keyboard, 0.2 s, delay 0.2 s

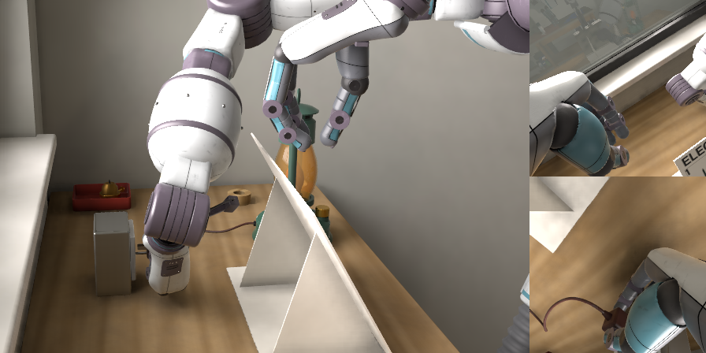R -176 533 1218, -38 13 92, 5 99 -12, 12, tips 22 36 153, 23 79 154, 9 56 79. L 64 204 815, -1 99 17, 100 0 3, 10, tips 21 -43 153, 33 -73 155, 9 -73 154. Base. Camera 598, 1 30 95, 100 -3 0

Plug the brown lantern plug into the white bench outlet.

R> a4 s1 x12
